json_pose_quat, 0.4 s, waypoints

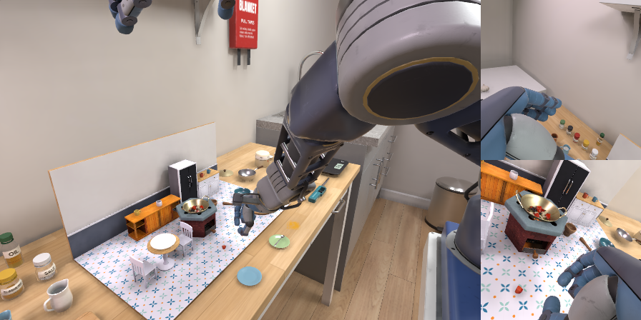R 666 -51 856, 20 24 -95, 77 -64 0, 9, tips 14 24 90, 14 55 92, 5 37 62, -8 34 56. L 564 192 1287, 80 -30 -51, -35 -94 0, 81, tips 13 10 103, 18 -89 104, 3 -89 105, -11 -90 102. Camera 361 388 1244, 53 -77 -37, -82 -57 1
{"right": {"position": [0.666, -0.051, 0.856], "rotation": [0.067, -0.895, -0.417, -0.144], "gripper": 0.009, "thumb": [0.014, 0.024, 0.090], "index": [0.014, 0.055, 0.092], "middle": [0.005, 0.037, 0.062], "ring": [-0.008, 0.034, 0.056]}, "left": {"position": [0.564, 0.192, 1.287], "rotation": [0.089, 0.856, -0.157, 0.485], "gripper": 0.081, "thumb": [0.013, 0.010, 0.103], "index": [0.018, -0.089, 0.104], "middle": [0.003, -0.089, 0.105], "ring": [-0.011, -0.090, 0.102]}}

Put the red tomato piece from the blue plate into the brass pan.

{"right": {"position": [0.689, -0.029, 0.817], "rotation": [-0.001, -0.920, -0.391, 0.002], "index": [0.014, 0.054, 0.092]}, "left": {"rotation": [0.089, 0.855, -0.157, 0.486]}}
